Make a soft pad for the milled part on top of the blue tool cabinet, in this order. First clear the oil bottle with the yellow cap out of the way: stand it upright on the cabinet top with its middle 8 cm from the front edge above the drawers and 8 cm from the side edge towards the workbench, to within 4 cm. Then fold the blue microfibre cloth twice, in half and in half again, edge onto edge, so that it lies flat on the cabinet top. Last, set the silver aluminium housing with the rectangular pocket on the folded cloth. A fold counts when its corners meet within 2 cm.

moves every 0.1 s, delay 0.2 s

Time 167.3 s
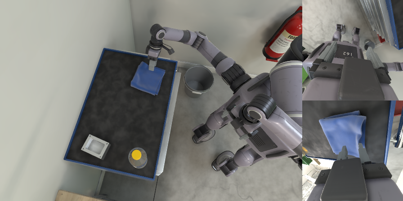C568 R498752401486595472527531591036e562737437 L576697301500600501445499584094e630659255

R501495501509501500500
R501498501
hold
hold
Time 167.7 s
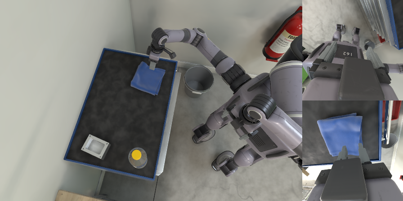C568 R499748401486598490529514595036e559733436 L576697300500600501445499584094e630659255

R507509494502500497464
R515518489505500493500
R519523487506500492500
R519522487506500492500
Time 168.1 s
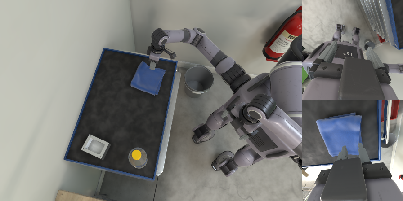C568 R501751399489599492529511595036e559733436 L576697301500600501445499584094e630659255

R515520490504500493500
R509516494502500496500
R504514498501500498500
R502513500
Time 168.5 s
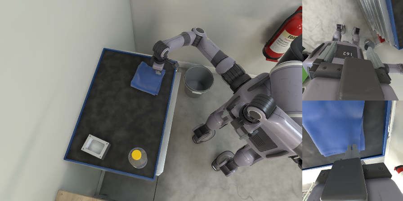C568 R507759395499600499530501595000e559733436 L576697300500600501445499584094e630659255

R501509503
R501505504
R502503506
R502503506
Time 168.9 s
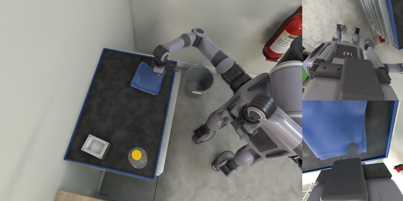C568 R508764395500600500530500595000e561735437 L576697300500600501445499584094e630659255

hold
hold
R500502501
hold
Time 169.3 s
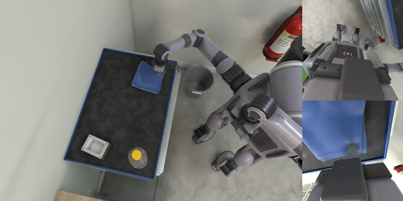C568 R509764396500600500530500595000e562736437 L576697300500600501445499584094e630659255

R500501501
R500494500
R500487498501499500500
R502487491504492500500
R503492483507484499500
R504496478508480498500
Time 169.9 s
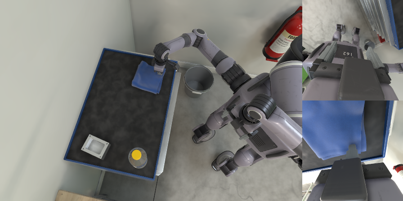C568 R509761396500600501528499596000e560734436 L576697301500600501445499584094e630659255

R504498479507481498500
R503500487504488499500
R501500495
hold
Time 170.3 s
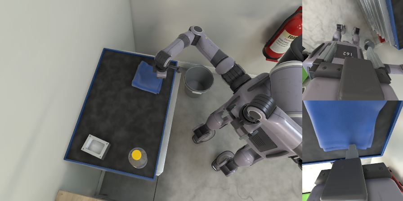C568 R510759387500599512502488599000e554725434 L576697300500600501445499584094e630659255

hold
R499500500500500500540
R499500500500500500540
R500500500500500500540
R500500500500500500540
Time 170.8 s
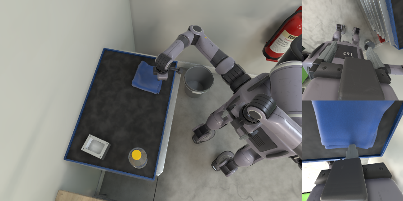C568 R510759387500599512501488599000e554725433 L576697300500600501445499584094e630659255

R500500500500500500540
R500500500500500500540
R500500500500500500525
hold
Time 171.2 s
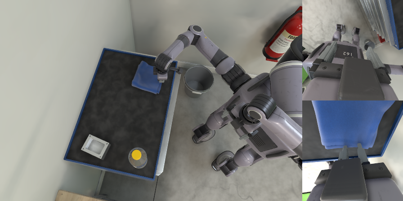C568 R510759387500599512501488599054e554725433 L576697300500600501445499584094e630659255

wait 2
R500501500
R500506500
R500511500
R500511500
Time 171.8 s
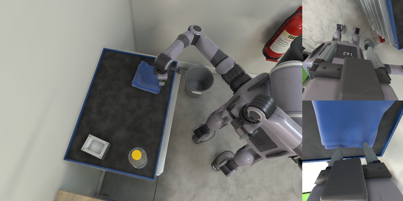C568 R510759387500599512501488599065e554725434 L576697300500600501445499584094e630659255

R500509500
R501509500
R500508500
R500506501
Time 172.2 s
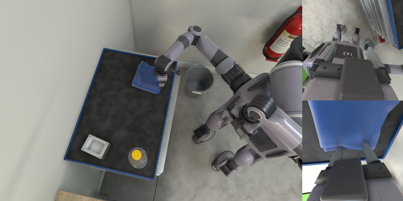C568 R510764387500599512501488599065e555726434 L576697300500600501445499584094e630659255

hold
hold
R500505501501500499510
hold
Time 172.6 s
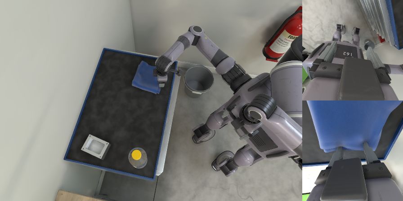C568 R510764387499599511501489599065e555727434 L576697300500600501445499584094e630659255

hold
hold
hold
hold
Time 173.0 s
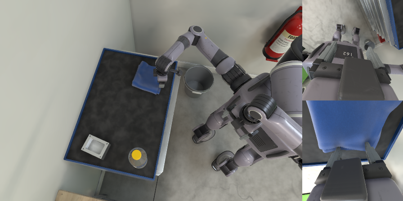C568 R510764387499599512501488599074e555727434 L576697300500600501445499584094e630659255

R501500500
R501495500500500499500
R501493498498496499500
R501492497496492499500
R501494498497493500500
R500498499
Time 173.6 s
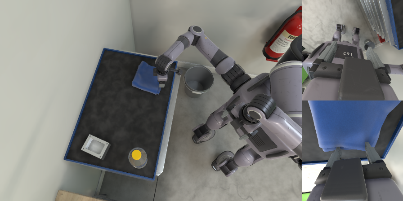C568 R511762386500600509497491599075e555727434 L576697300500600501445499584094e630659255

hold
hold
R500500500500500500485
hold
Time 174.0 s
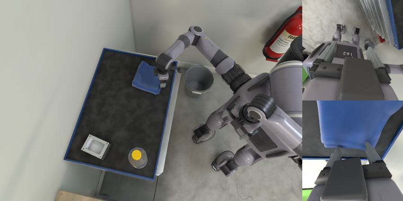C568 R511761386499600508492492599075e555727434 L576697300500600501445499584094e630659255

hold
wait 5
R500501500
R500506500
R500511500
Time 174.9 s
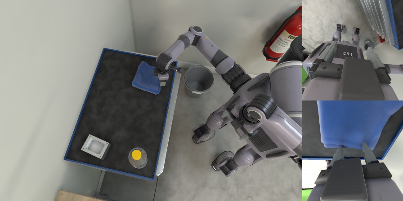C568 R511761386499600508492492599060e555727434 L576697300500600501445499584094e630659255

R500512500
R500510500
R500506500
hold
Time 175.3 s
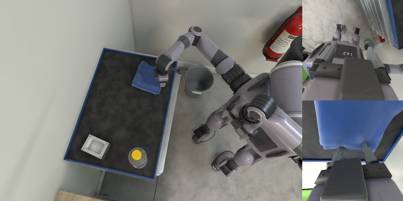C568 R511765386499600508492492599060e556728435 L576697300500600501445499584094e630659255

hold
hold
R500504500499500499511
hold
hold
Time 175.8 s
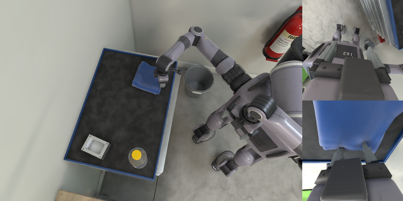C568 R511765386499600508493492599060e556729435 L576697300500600501445499584094e630659255

hold
R500504501
hold
hold
hold
R500504501500500499513
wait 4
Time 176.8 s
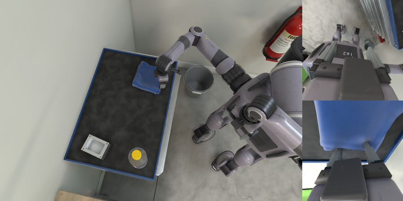C568 R511765386499600507492493599070e556729435 L576697300500600501445499584094e630659255

R500503501500500500500
hold
hold
hold
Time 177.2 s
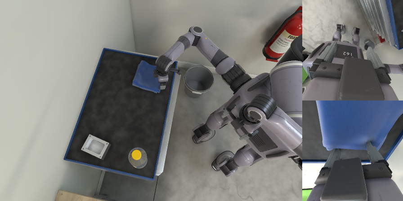C568 R511765386499600508492492599083e556729435 L576697300500600501445499584094e630659255

hold
R500495500
R500488500
R500484500
R500483500
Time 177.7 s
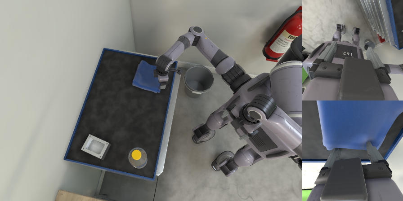C568 R511763386499600508492492599083e556728434 L576697300500600501445499584094e630659255

R500489500
hold
R500500500
hold
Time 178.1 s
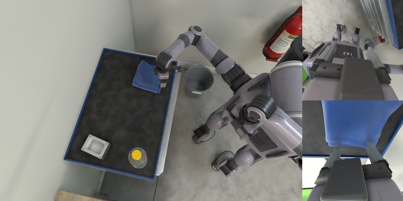C568 R511758386500600507492493599083e555726434 L576697300500600501445499584094e630659255

R499498500500500500460
R498488501500500501460
R494478502499501504460
R482474504497504514500
R469477507495506524460
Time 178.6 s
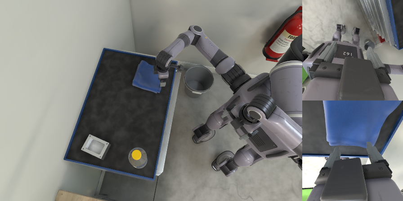C568 R510754386497600507493493600075e554725434 L576697300500600501445499584094e630659255

R468482508494506525460
R474486507495505521460e509511505
R485492504498503512462e505505503
Re502501501
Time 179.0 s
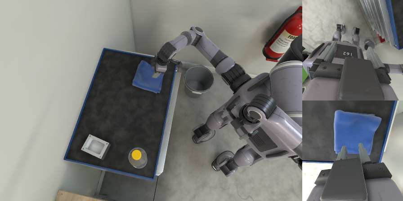C568 R498745389466594501502500600007e557730435 L576697301500600501445499584094e630659255

R499499500
hold
hold
hold
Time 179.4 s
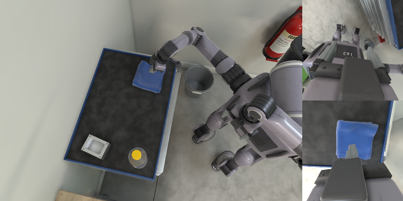C568 R496744390463593501503500600000e558730436 L576697300500600501445499584094e630659255

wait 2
R499501498499500500500
R498501497499499500500
R498501496499498500500
R497502495499498501500e498503498
R497502494498497501500e498506498
